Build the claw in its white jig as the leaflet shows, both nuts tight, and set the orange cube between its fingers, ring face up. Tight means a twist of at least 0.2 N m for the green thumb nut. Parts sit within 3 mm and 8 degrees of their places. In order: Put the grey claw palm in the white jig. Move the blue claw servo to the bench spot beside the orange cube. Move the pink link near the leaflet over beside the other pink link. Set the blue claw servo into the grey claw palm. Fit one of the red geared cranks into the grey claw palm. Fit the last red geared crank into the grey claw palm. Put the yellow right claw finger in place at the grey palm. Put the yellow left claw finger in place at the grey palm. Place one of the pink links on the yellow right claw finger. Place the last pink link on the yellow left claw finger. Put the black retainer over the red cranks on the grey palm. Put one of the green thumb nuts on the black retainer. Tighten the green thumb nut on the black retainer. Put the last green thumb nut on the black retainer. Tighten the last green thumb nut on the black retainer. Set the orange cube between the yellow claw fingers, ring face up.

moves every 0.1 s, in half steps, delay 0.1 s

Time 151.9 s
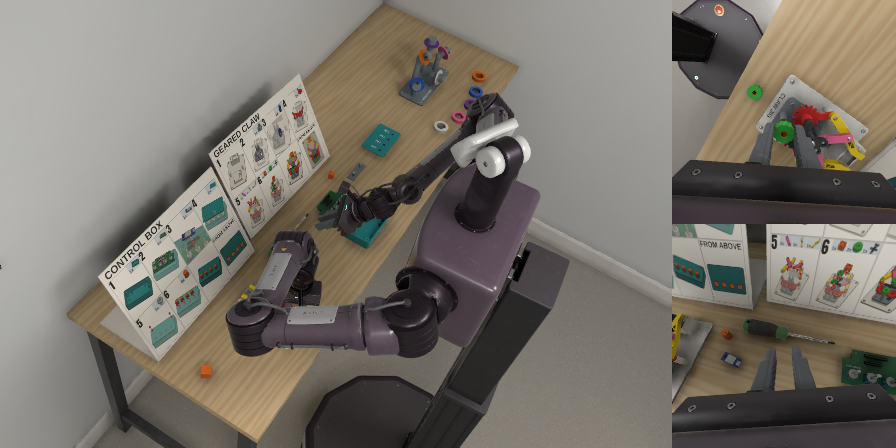C552 R537890548431571515522501598019e638800579 L525897479500600500400500502024e501801414

L502502496500500500500
hold
hold
L502500499
L500500500
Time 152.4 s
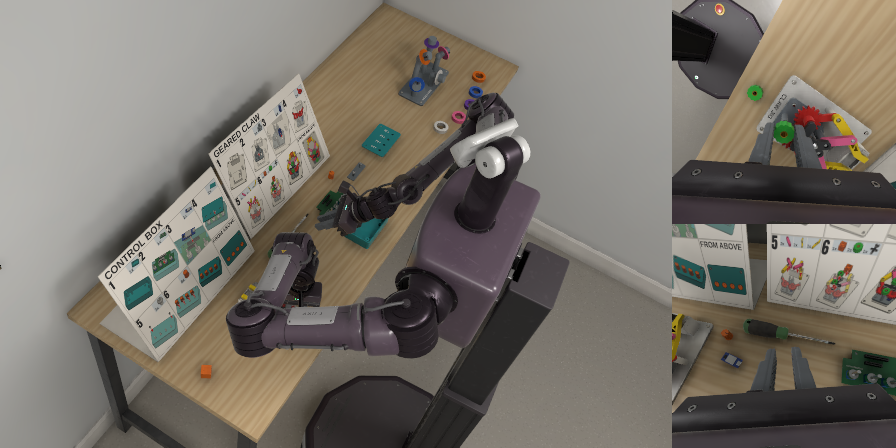C552 R537890548431571515522501598019e638800579 L525897479500600500400500502024e501801414

hold
hold
L500502497
hold
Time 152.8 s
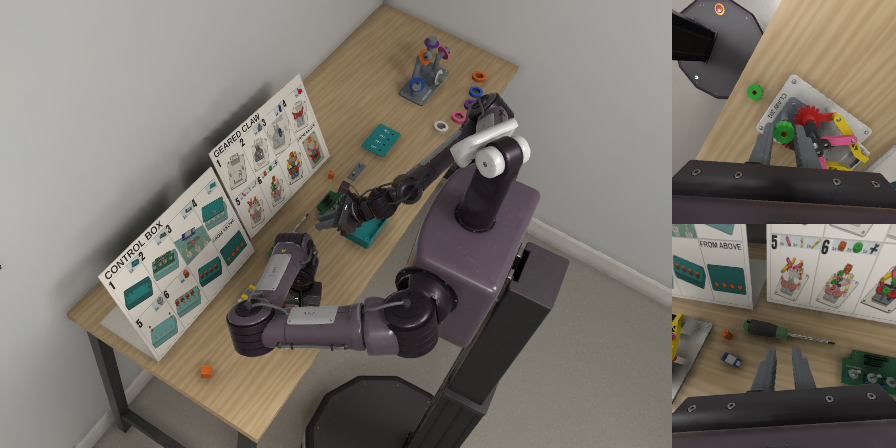C552 R537890548431571515522501598019e638800579 L525898479500600500400500502024e501802414

L500502497
L502502499
L502504499
hold
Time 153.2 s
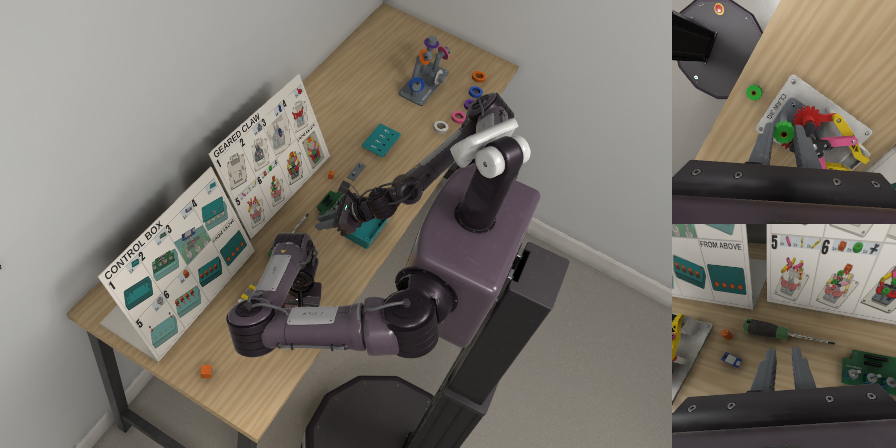C552 R537890548431571515522501598019e638800579 L525898479500600500400500502024e501802414

L502502499
hold
hold
L500500497
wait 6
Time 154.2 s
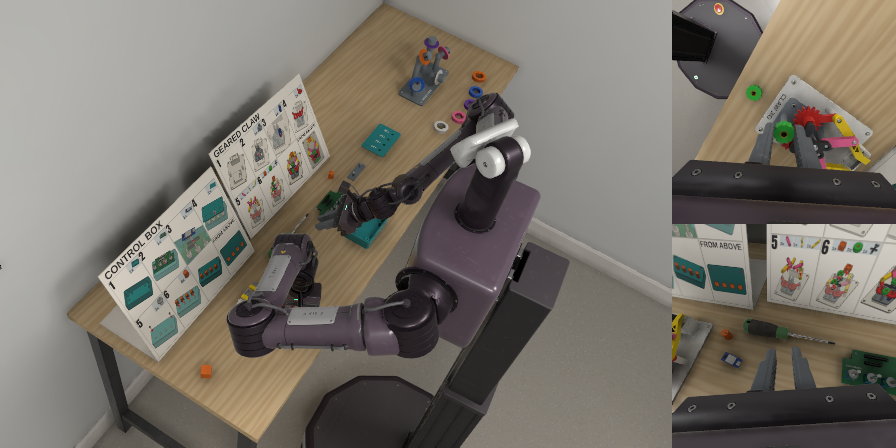C552 R537890548431571515522501598019e638800579 L525899479500600500400500502024e501802414

hold
L502500499500546500507
L502502499500592500500
L502502499500608500500
L502502499500610500500e494470524
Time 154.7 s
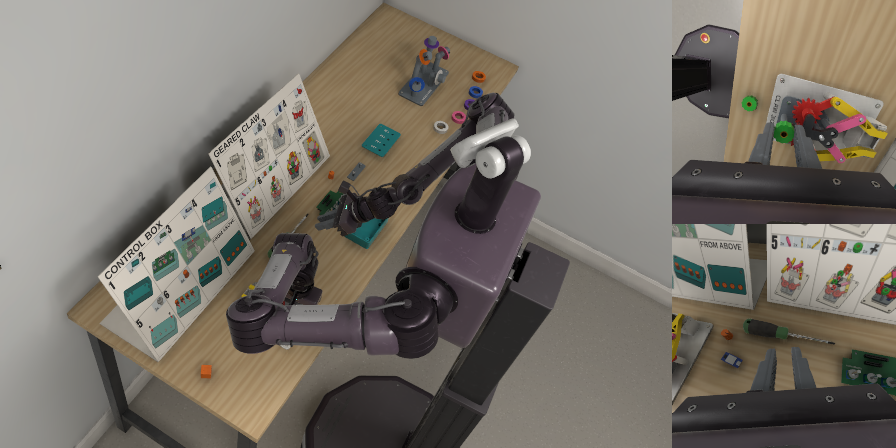C552 R537890548431571515522501598019e638800579 L525899479500600500415500553024e501799416

L503502500500610500500
L503502500500610500500
L503502500500610500500
L503502500500610500500e498466528
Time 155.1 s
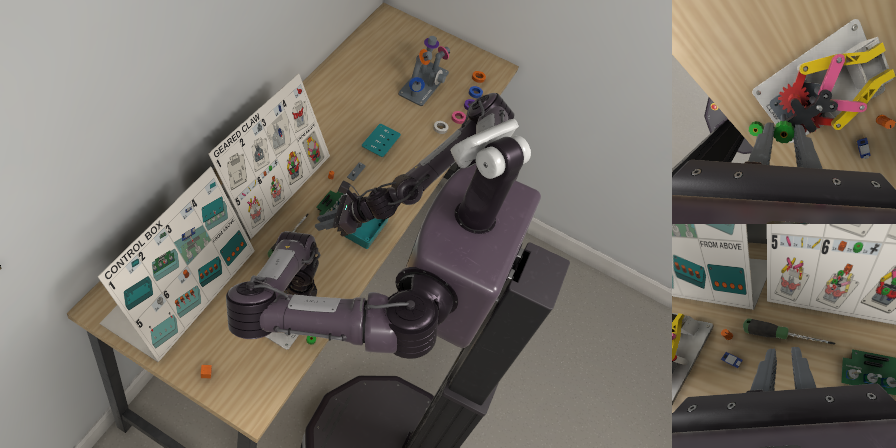C552 R537890548431571515522501598019e638800579 L525899479500600500483500599025e499792420

L503502500500610500500
L503502500500610500500
L504502499500610500500
L504502499500610500500e502478522
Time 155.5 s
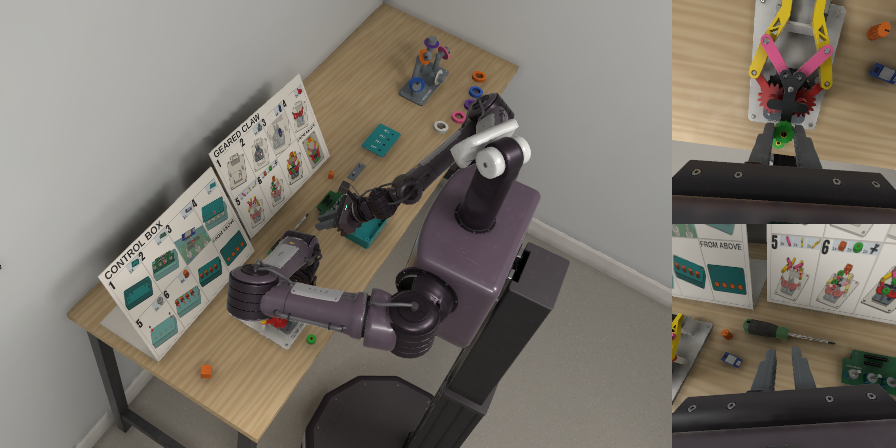C552 R537890548431571515522501598019e638800579 L525899479500600499553501585025e499786424

L503502497500610500500e503488516
L503502497500610500500e501500504
L503502497500610500500e500508497
L503502497500610500500e500502500
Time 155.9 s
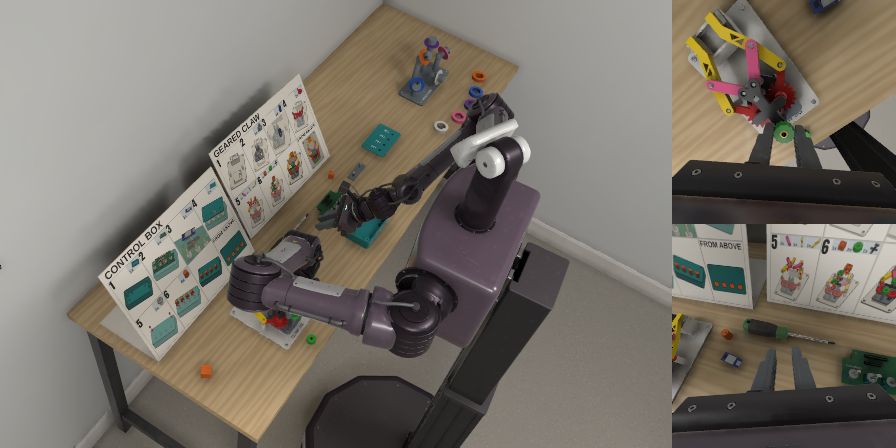C552 R537890548431571515522501598019e638800579 L525899479499600499600501507025e499783427

L503502497500610500500e500502500
L503502497500610500500e501498504
L503502497499610498500e500504500
L503502497499610498500e500510497
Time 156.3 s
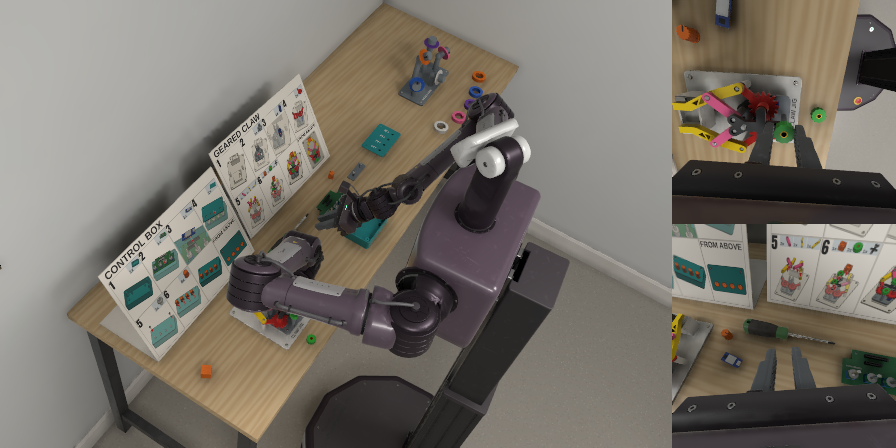C552 R537890548431571515522501598019e638800579 L525899479499600500572500431025e499783427

L503502497500610500500
L503502497500608500500
L503502497500610500500
L500502497500602500500
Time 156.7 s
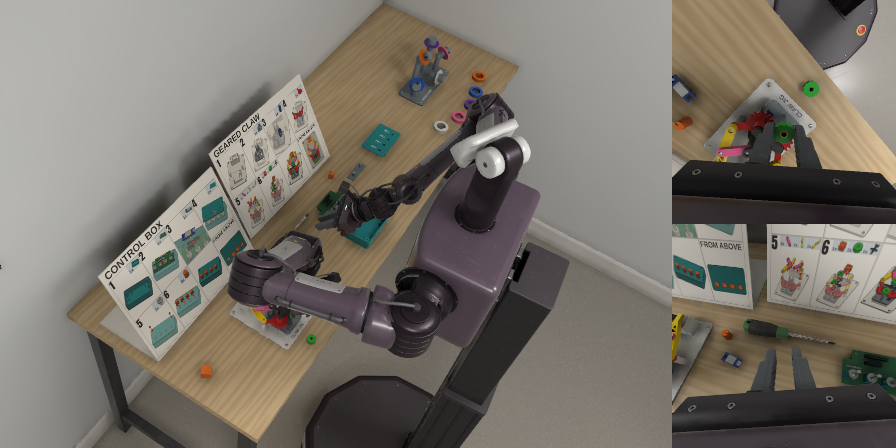C552 R537890548431571515522501598019e638800579 L525899479499600500497500400025e500779430

L500502497500564500500
L500502497500522500500
hold
L502502496500500500500
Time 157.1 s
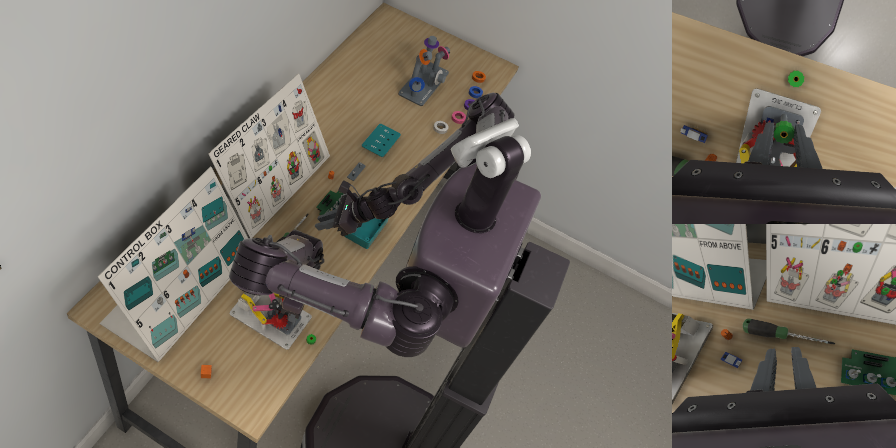C552 R537890548431571515522501598019e638800579 L525899479499600500469500405025e501776432

L500500497
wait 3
L502500499500498500514
L503502497500490500510
L503502497500450500500
L503502497500408500500
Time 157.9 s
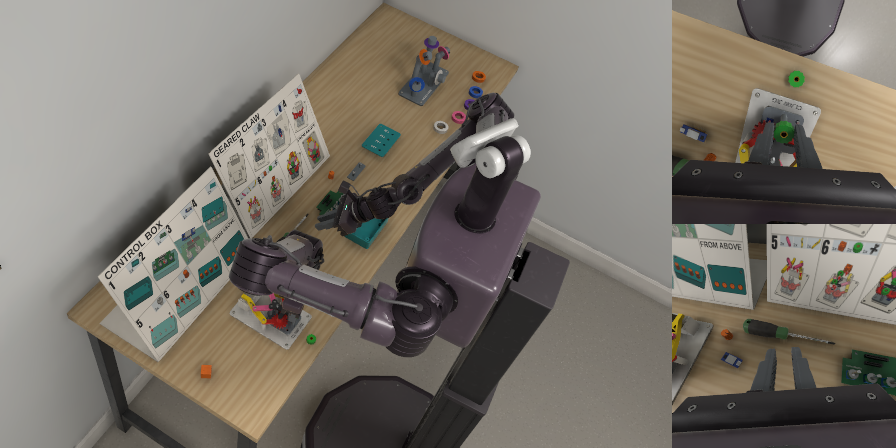C552 R537890548431571515522501598019e638800579 L525899479499600500472500404025e501776432

L500500497500388500500
L500498497500384500500
L502498499501384502500
L502500499501384502500
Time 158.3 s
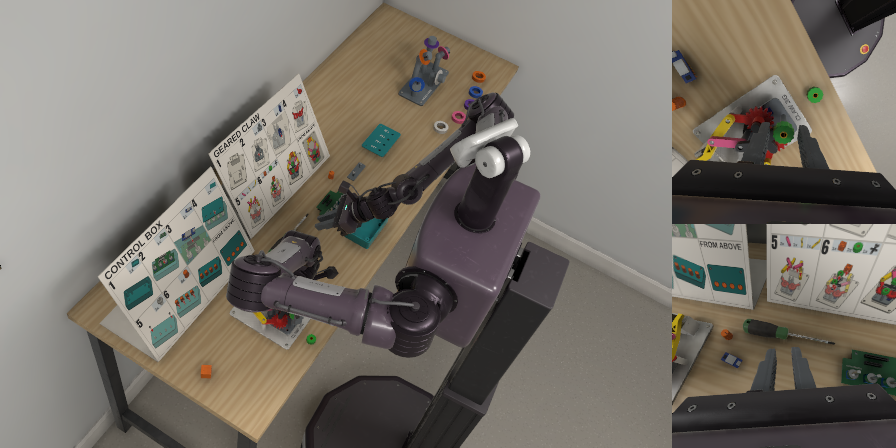C552 R537890548431571515522501598019e638800579 L525899479500600499557500418035e499786425

L502500499500384500500
L500498497500386500500
L500498497501384502500
L500500497501384502500
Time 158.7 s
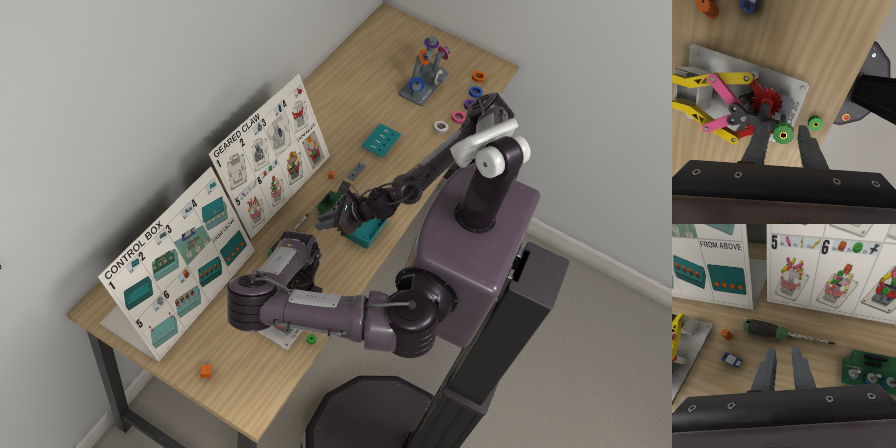C552 R537890548431571515522501598019e638800579 L525899479500600499598500481035e499792421

L502500499500384500500e506528485
L502500499500384500500
L502500499501384502500
L502500496501384502500
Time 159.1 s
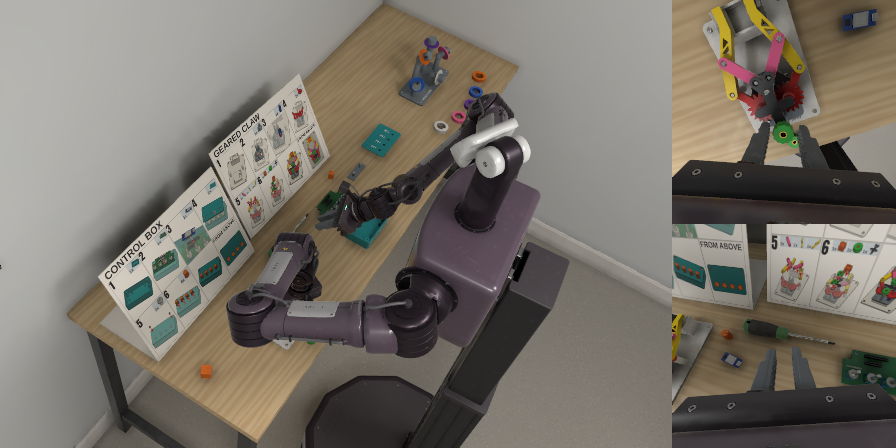C552 R537890548431571515522501598019e638800579 L525899479500600500576500565035e501799417

L500498497500384500500
L500498497500384500500e506520492
L502500499500384500500e502506499
L502500499500386500500e501502502
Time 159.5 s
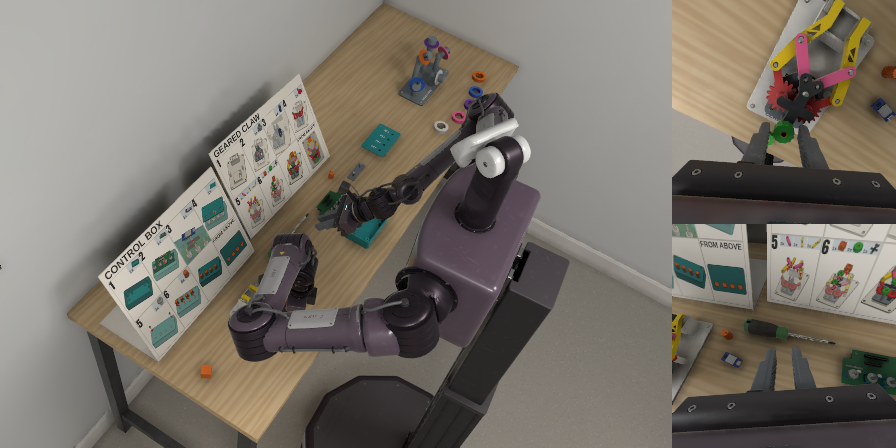C552 R537890548431571515522501598019e638800579 L525899479500600500498500600035e503805413

L502498499500384500500e498496504
L502498496500384500500e500502500
L502498496500384500500e500498503
L500500497500384500500
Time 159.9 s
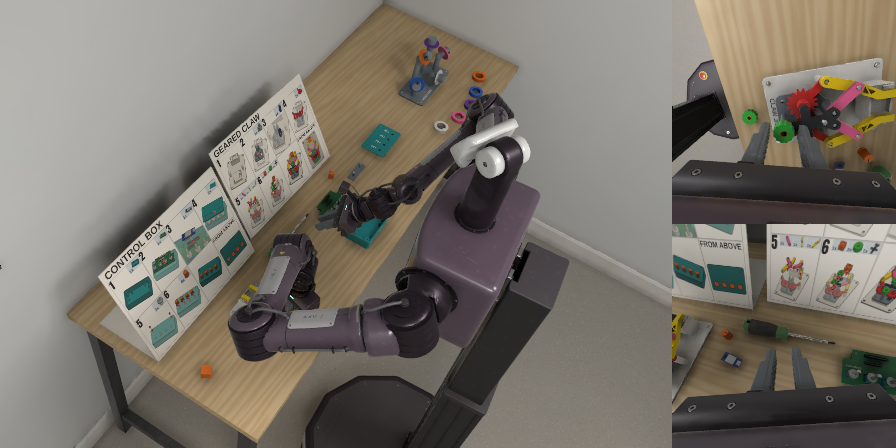C552 R537890548431571515522501598019e638800579 L525899479500600500422500562035e503805413

L502500499501384502500e500498503
L502500496500384500500
L499498498500384500500e498496504
L502500496500392500500
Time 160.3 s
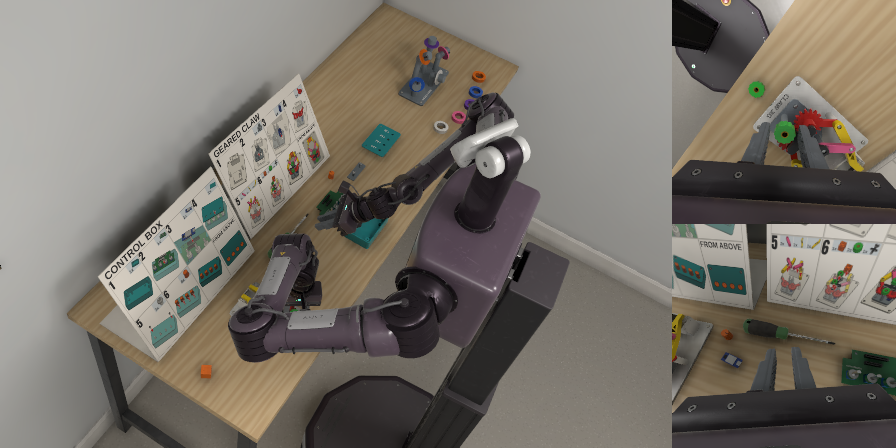C552 R537890548431571515522501598019e638800579 L525899479500600500402500479035e503806413

L500498500500434500500
L502500496500476500500
hold
hold
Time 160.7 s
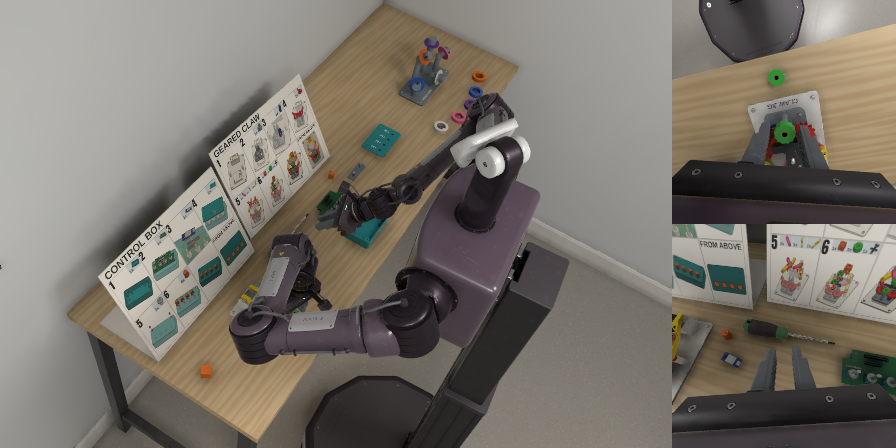C552 R537890548431571515522501598019e638800579 L525899479500600500426500433035e503807413

hold
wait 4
L500500497500502500486e497492505
L500500497500510500500
L499498498500548500500
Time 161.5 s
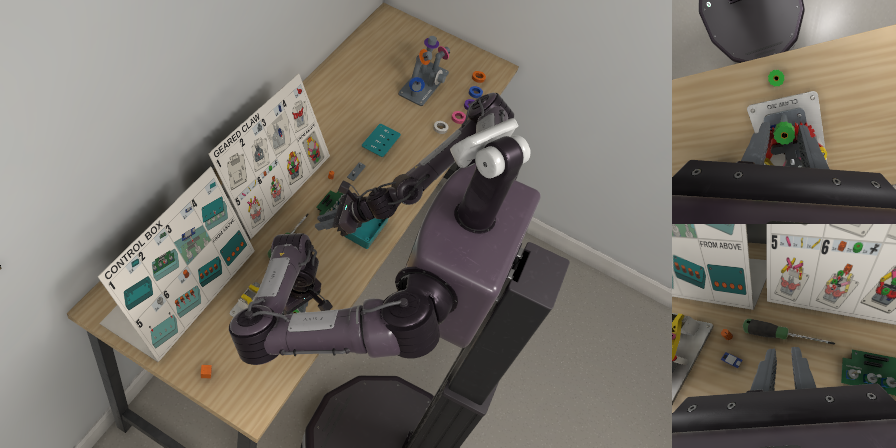C552 R537890548431571515522501598019e638800579 L525899479500600500426500433035e503806413

L500498497500592500500
L500498497502612499500
L502498499500616500500e490468516
L502500499500616500500
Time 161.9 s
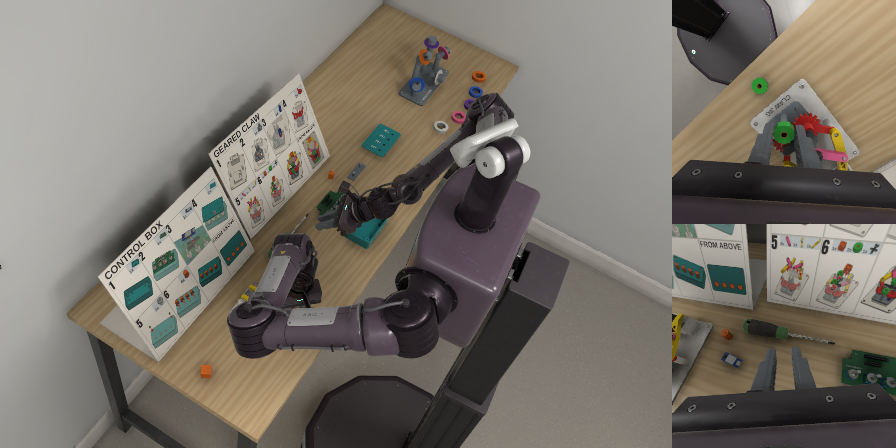C552 R537890548431571515522501598019e638800579 L525899479500600500401500485025e502802414

L502500499500616500500
L500498497500616500500e493468519
L500498497500616500500
L500498497500614500500
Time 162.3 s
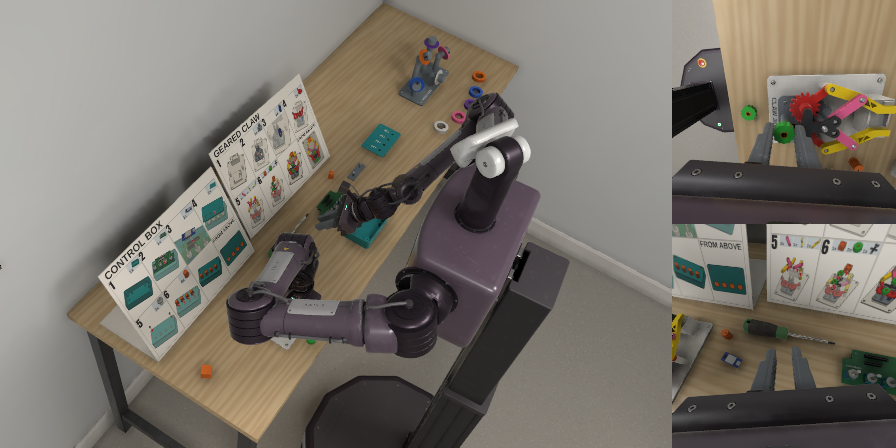C552 R537890548431571515522501598019e638800579 L525899479500600500426500568025e500795418

L500500497500616500500e498466525
L502500499500616500500
L500500497500616500500
L500500497500616500500
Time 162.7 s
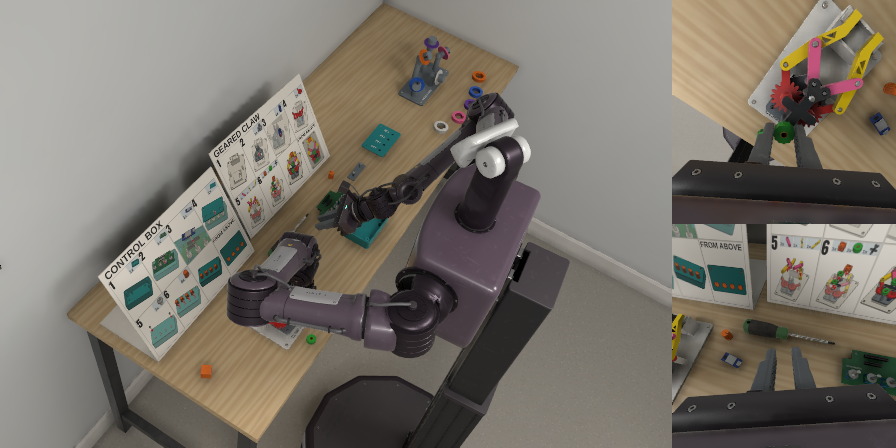C552 R537890548431571515522501598019e638800579 L525899479500600500505500600025e499788423

L500498497500616500500e500482513
L500498497500616500500e500496503
L500498497500616500500e500500500
L502500499502616499500e500500500
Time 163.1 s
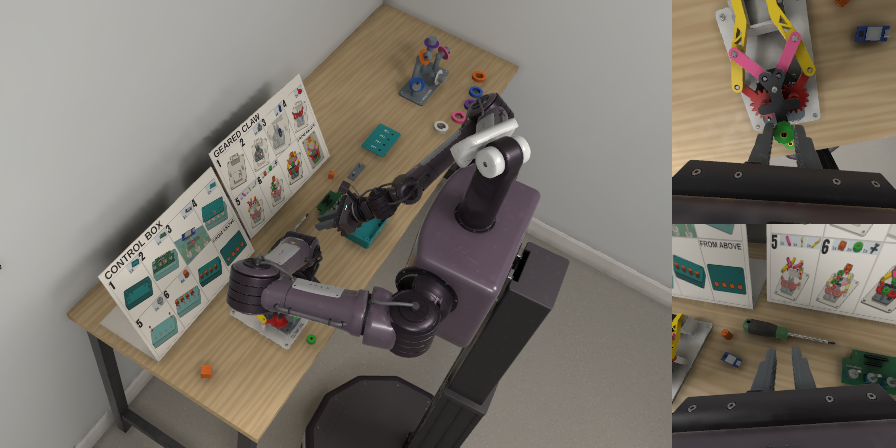C552 R537890548431571515522501598019e638801579 L525899479500600499581500559025e499784426

L502500499502616499500e501498504
L502498499501616502500e501498504
L502498499500616500500e500502500
L502498499500616500500e499504496
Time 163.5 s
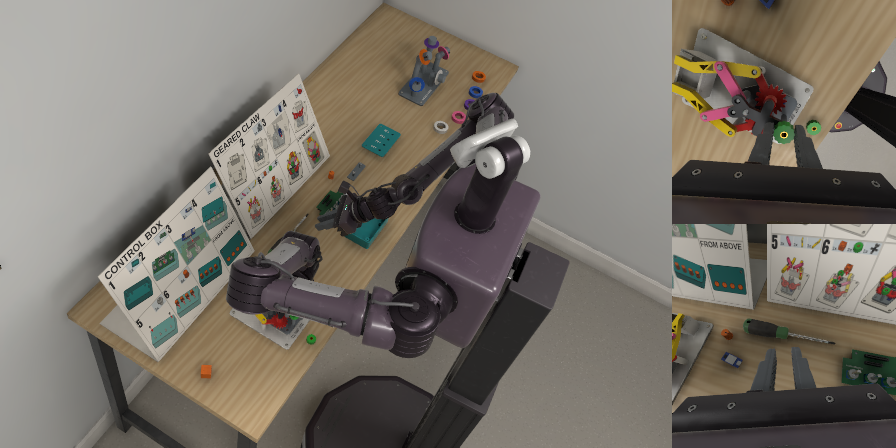C552 R537890548431571515522501598019e638800579 L525899479500600500597500475025e499784427

L500500497502616499500e500498500
L500500497502616499500e500498500
L502498499500616500500
L502498499500616500500
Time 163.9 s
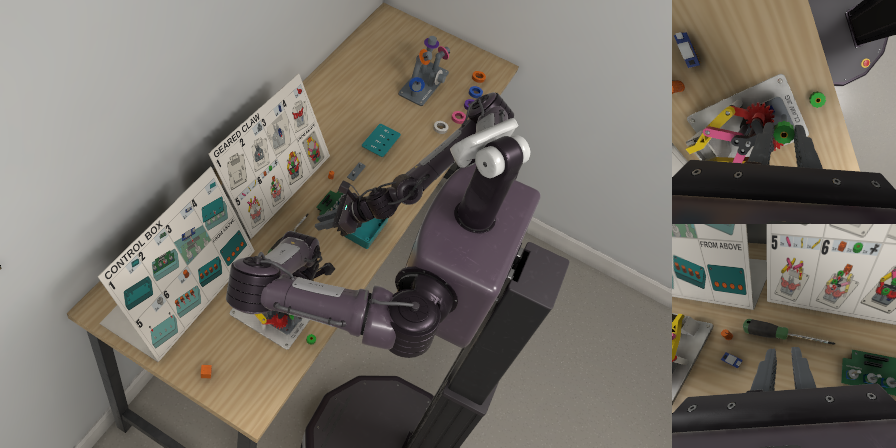C552 R537890548431571515522501598019e638800579 L525899479500600500542500409025e499784426

L502498499500608500500e508460535
L502498499500568500500
L502498496500524500500
hold
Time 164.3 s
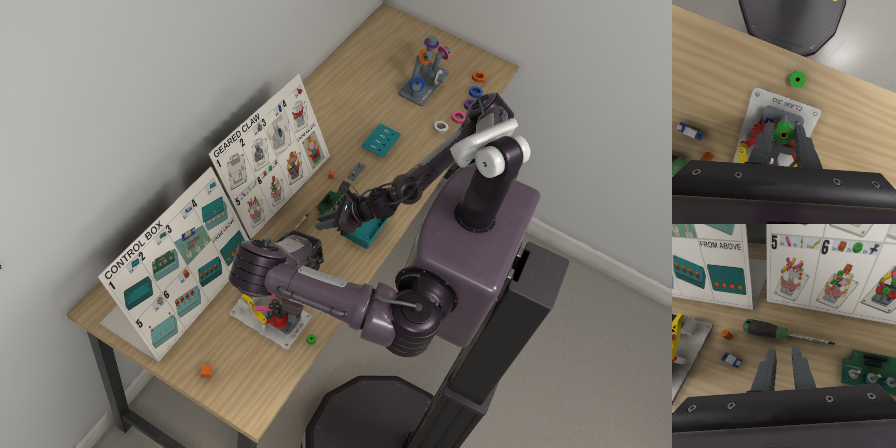C552 R537890548431571515522501598019e638800579 L525899479500600499471499404025e501777432

hold
hold
hold
L502500499500498500514
L502500499500490500510
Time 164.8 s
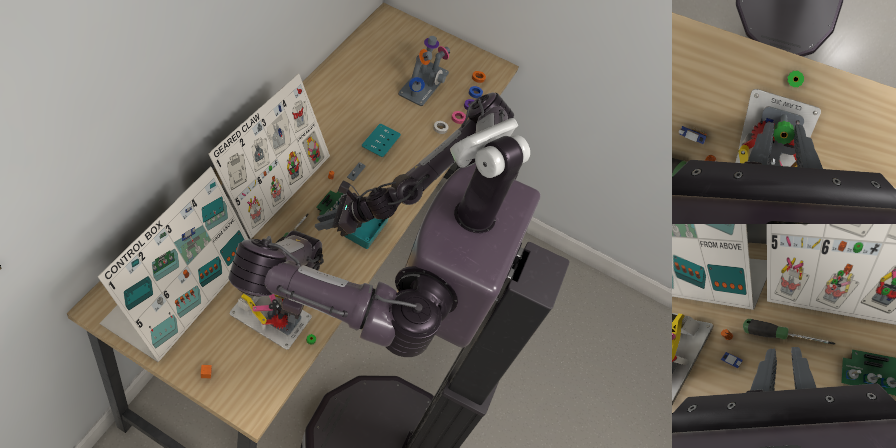C552 R537890548431571515522501598019e638800579 L525899479500600500469500405025e501777432

L500498497500452500500
L500498497502408499500e495524478
L500498497502388499500
L502498499500384500500
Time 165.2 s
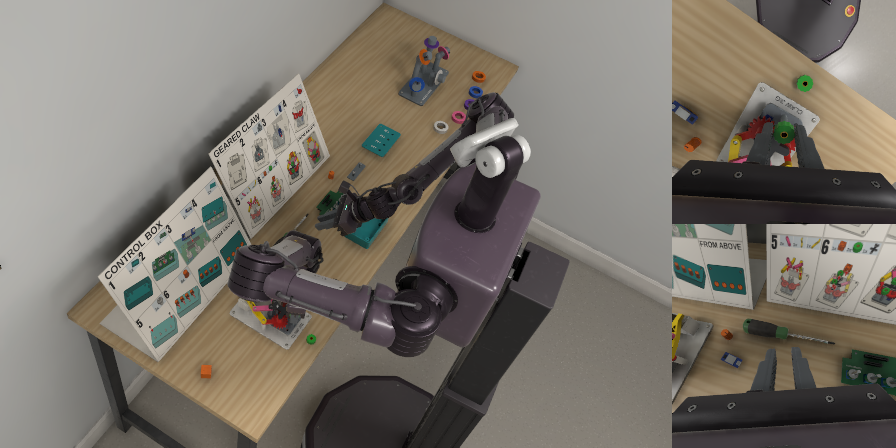C552 R537890548431571515522501598019e638800579 L525899479500600500506500400035e500780429

L502498496500384500500
L500498497500384500500
L502498499500384500500
L502500499498384501500
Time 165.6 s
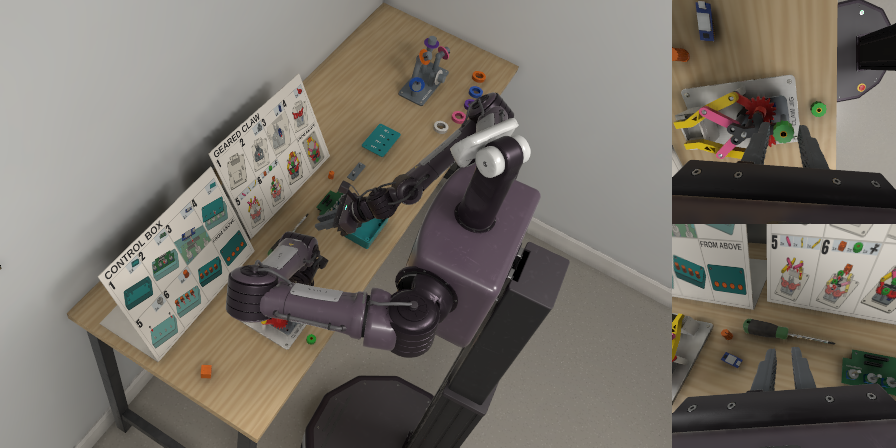C552 R537890548431571515522501598019e638800579 L525899479501600500581500441035e499788423

L500500497500384503500
L500498497501384502500
L502498499500384500500
L502500499500384500500e505526488
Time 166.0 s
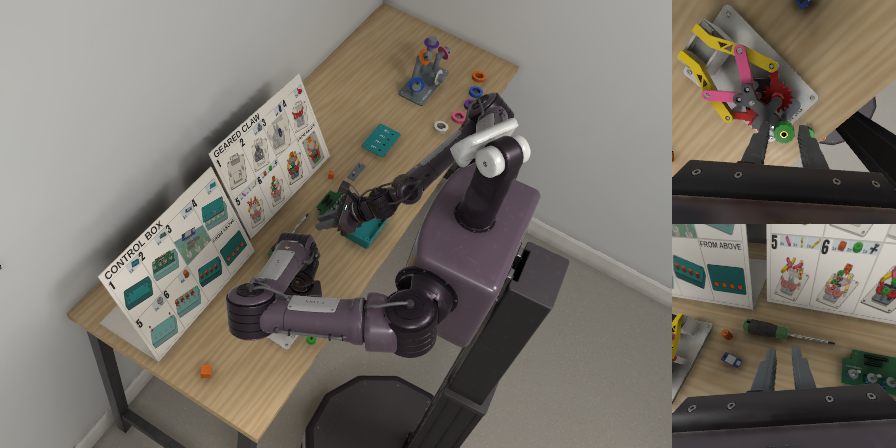C552 R537890548431571515522501598019e638800579 L525899479500600500593500536035e500797417

L500500497500384500500
L500498497500386500500
L502498499500384500500
L502500499501384502500
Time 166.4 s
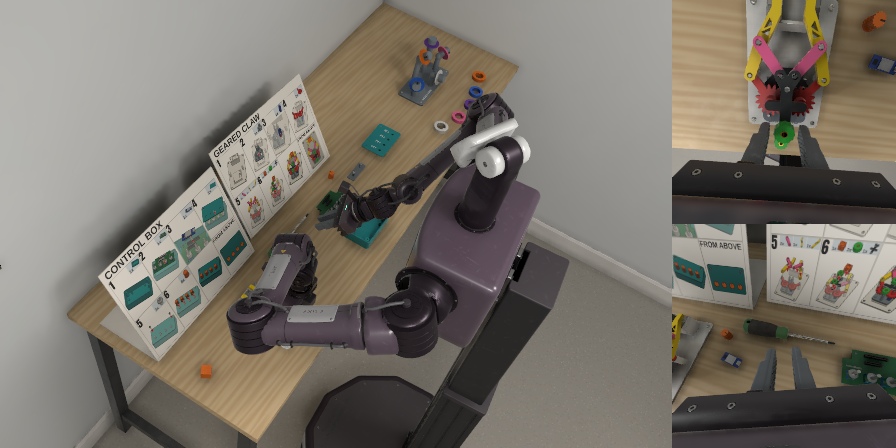C552 R537890548431571515522501598019e638800579 L525899479500600500542500591035e501802415

L500500497498384501500e505514496
L502500496500384500500e500500503
L502498499500384500500e498494504
L500498497500384500500e501500502
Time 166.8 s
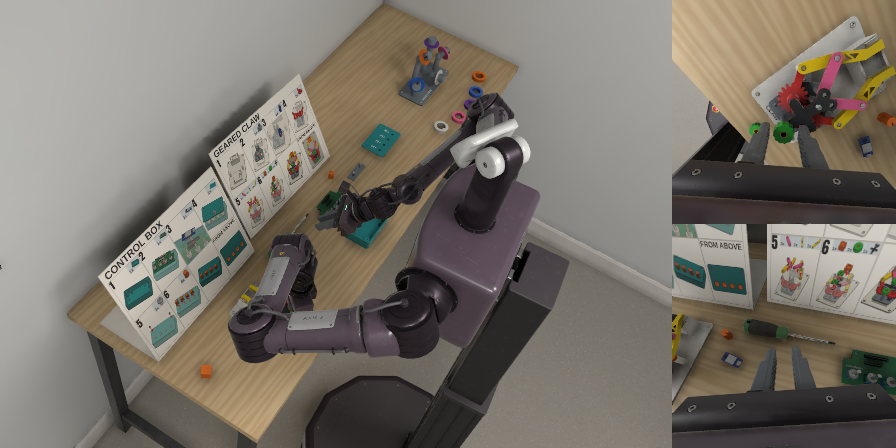C552 R537890548431571515522501598019e638800579 L525899479500600500446500584035e503805413

L500498497500386500500e500498503
L502500496500384500500e501504502
L502500499500384500500e500500503
L502500499500384500500e501502502
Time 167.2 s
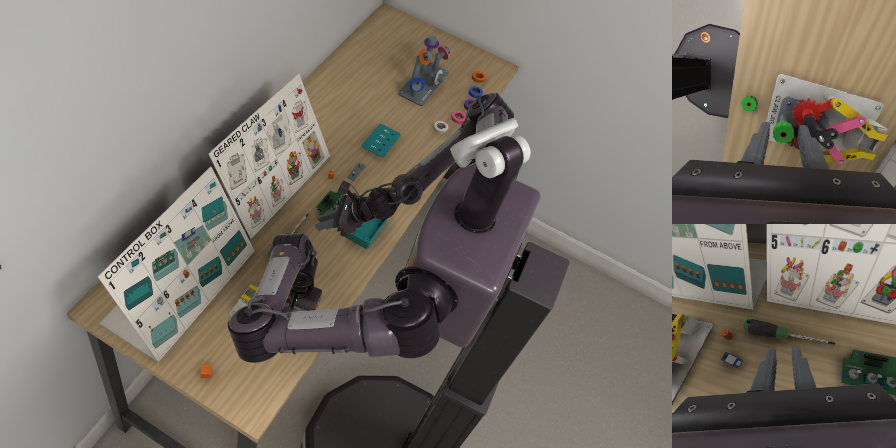C552 R537890548431571515522501598019e638800579 L525899479500600500403500523035e503805413

L500498497500384500500e500498503
L502498496500392500500e500500500
L500498497500432500500
hold
